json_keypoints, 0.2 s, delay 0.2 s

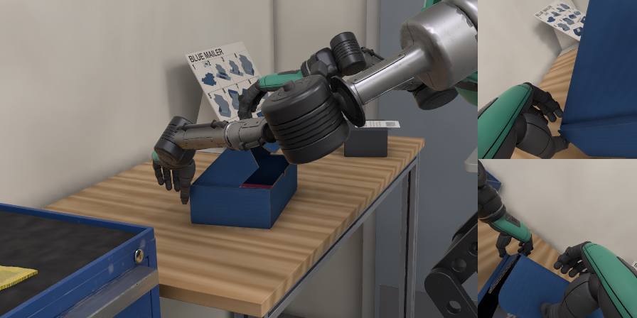R 478 29 182, 37 5 -93, 92 12 37, 56, tips 15 11 124, 21 82 125, 4 82 125, -12 83 121, -27 85 109. L 604 124 60, 20 -29 -94, -57 74 -35, 25, tips 15 -27 124, 21 -67 125, 4 -67 125, -13 -68 122, -28 -70 109. Base. Camera -140 1225 484, 47 -84 -26, -88 -48 -3
{"right": {"points": [433.2, 23.6, 293.5, 442.6, 24.9, 168.0, 512.7, 33.8, 196.4], "thumb": [14.6, 10.9, 124.4], "index": [20.6, 81.9, 125.2], "middle": [3.9, 82.5, 125.0], "ring": [-12.4, 83.0, 121.3], "little": [-27.0, 84.5, 108.9]}, "left": {"points": [580.0, 158.6, 172.2, 590.9, 141.1, 51.8, 616.8, 107.3, 67.7], "thumb": [15.2, -26.9, 124.4], "index": [20.7, -67.2, 125.4], "middle": [4.2, -67.2, 125.0], "ring": [-12.6, -67.8, 121.7], "little": [-27.6, -69.9, 109.4]}, "base": [0.0, 0.0, 0.000]}

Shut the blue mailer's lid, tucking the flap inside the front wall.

{"right": {"points": [432.6, 24.0, 292.0, 442.2, 25.3, 166.5, 512.2, 34.2, 195.0], "thumb": [15.4, 11.1, 123.7], "middle": [4.2, 81.9, 124.8], "ring": [-12.3, 83.2, 121.3], "little": [-27.1, 83.8, 108.9]}, "left": {"points": [563.1, 155.4, 166.4, 574.5, 140.4, 45.6, 600.7, 105.4, 61.5], "thumb": [15.1, -25.7, 124.5], "index": [20.5, -67.1, 125.7], "middle": [4.2, -66.9, 125.0], "ring": [-12.6, -68.0, 121.8], "little": [-27.6, -70.0, 109.4]}, "base": [-0.1, -0.1, 0.000]}
